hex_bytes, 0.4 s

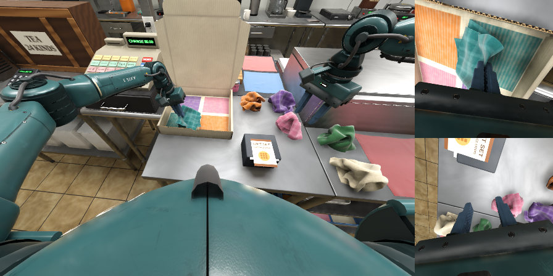R 306 293 321, 0 100 0, -41 0 91, 44. L -122 438 480, 30 95 -3, -95 31 10, 3. Base. Head 0 52. Camera 496, 0 79 62, 100 0 0

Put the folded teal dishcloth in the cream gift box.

8008008008008008009937FF8F18897D08017F2FFF800800800800800
